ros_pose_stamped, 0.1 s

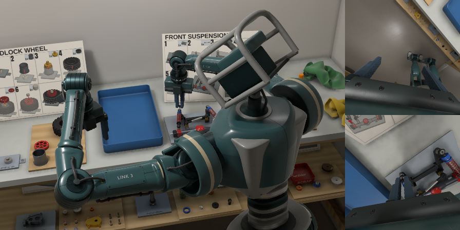R 588 -170 79, 0 0 -100, -77 -64 0, 9. L 339 372 308, 0 0 -100, 0 -100 0, 110. Base. Camera -733 849 1213, 65 -49 -58, -61 -79 -3
right_pose: {position: {x: 0.5882, y: -0.1695, z: 0.0789}, orientation: {x: -0.904, y: 0.427, z: -0.001, w: 0.002}}
right_gripper: {position: 0.0093}
left_pose: {position: {x: 0.3390, y: 0.3719, z: 0.3079}, orientation: {x: 1.000, y: 0.001, z: 0.000, w: 0.001}}
left_gripper: {position: 0.1100}
base: {forward: 0.0000, left: 0.0000, turn_left: 0.000}

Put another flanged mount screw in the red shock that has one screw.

right_pose: {position: {x: 0.5888, y: -0.1691, z: 0.0769}, orientation: {x: -0.904, y: 0.427, z: -0.001, w: 0.002}}
right_gripper: {position: 0.0003}
left_pose: {position: {x: 0.3389, y: 0.3718, z: 0.3082}, orientation: {x: 1.000, y: 0.001, z: 0.000, w: 0.000}}
base: {forward: -0.0001, left: -0.0001, turn_left: 0.000}
